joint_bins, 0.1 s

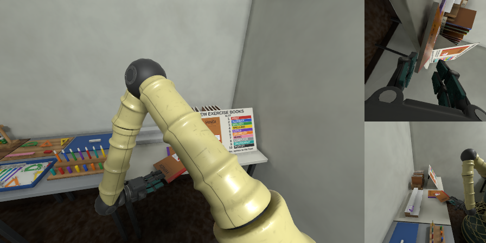R joints 124 -7 32 120 -79 -99 88, 573 -155 41, 20 -95 -25, 5 -25 97, 44. Torso joints 490. Base. Head -29 28. Camera 130 -44 607, 77 -43 -47, -48 -87 0

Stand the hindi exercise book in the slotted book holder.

125 130 125 128 124 127 127 101 128 128 128 128 128 128
